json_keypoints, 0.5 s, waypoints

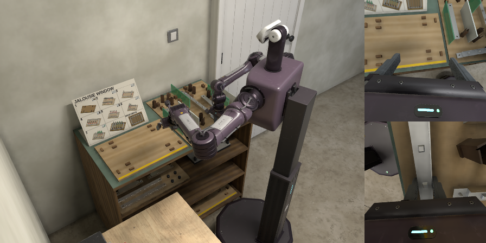R 404 -131 27, -1 0 -100, 96 -27 -1, 30. L 474 275 265, 56 -32 -77, -50 -87 0, 110. Base. Camera -439 1345 1425, 47 -62 -63, -80 -59 -2
{"right": {"points": [405.0, -131.3, 147.2, 380.5, -124.6, 27.3, 428.3, -137.9, 27.1]}, "left": {"points": [406.9, 313.6, 356.4, 441.1, 218.5, 264.7, 506.1, 331.0, 264.3]}, "base": [0.0, 0.0, 0.000]}

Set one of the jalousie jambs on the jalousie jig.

{"right": {"points": [406.0, -131.5, 188.6, 395.8, -128.7, 68.6, 415.2, -134.1, 68.5]}, "left": {"points": [406.7, 313.5, 356.6, 440.9, 218.4, 264.9, 505.9, 331.0, 264.5]}}
